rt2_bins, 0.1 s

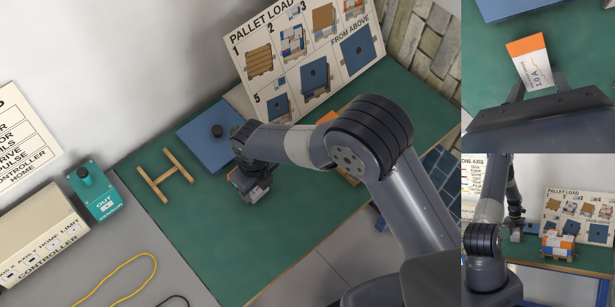R 430 309 20, 0 0 -100, 58 -82 0, 53. Camera -82 361 1108, 49 -1 -87, -14 -99 -7

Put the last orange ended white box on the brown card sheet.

0 128 128 139 128 128 128 155
